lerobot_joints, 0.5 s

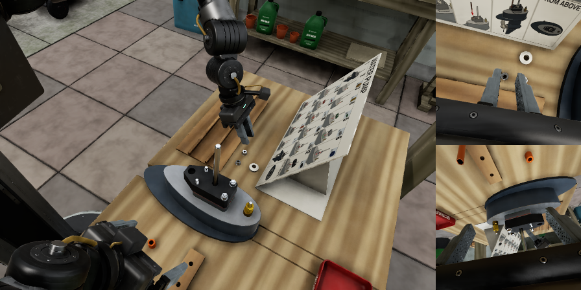R joints 89 27 -97 119 -49 -15 103, 469 -9 991, 17 56 -81, -96 29 0, 110. L joints 92 60 -122 109 -39 -22 -60, 537 395 880, 43 -8 -90, -17 -98 0, 23. Torso joints 775. Base. Camera 602 -128 1468, -18 61 -77, 94 34 5
{"right_j1.pos": 88.6, "right_j2.pos": 26.6, "right_j3.pos": -96.6, "right_j4.pos": 119.4, "right_j5.pos": -49.2, "right_j6.pos": -15.1, "right_j7.pos": 103.5, "right_grip.pos": 100, "left_j1.pos": 92.5, "left_j2.pos": 60.1, "left_j3.pos": -121.9, "left_j4.pos": 108.7, "left_j5.pos": -38.7, "left_j6.pos": -22.4, "left_j7.pos": -59.8, "left_grip.pos": 21, "t1.pos": 775.4, "forward.pos": 0.0, "left.pos": 0.0, "turn_left.pos": 0.0}

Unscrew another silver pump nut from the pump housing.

{"right_j1.pos": 86.7, "right_j2.pos": 26.6, "right_j3.pos": -97.6, "right_j4.pos": 118.5, "right_j5.pos": -47.8, "right_j6.pos": -16.5, "right_j7.pos": 101.3, "right_grip.pos": 100, "left_j1.pos": 92.4, "left_j2.pos": 59.9, "left_j3.pos": -122.1, "left_j4.pos": 108.5, "left_j5.pos": -38.5, "left_j6.pos": -22.4, "left_j7.pos": -59.8, "left_grip.pos": 21, "t1.pos": 792.3, "forward.pos": 0.0, "left.pos": 0.0, "turn_left.pos": 0.0}
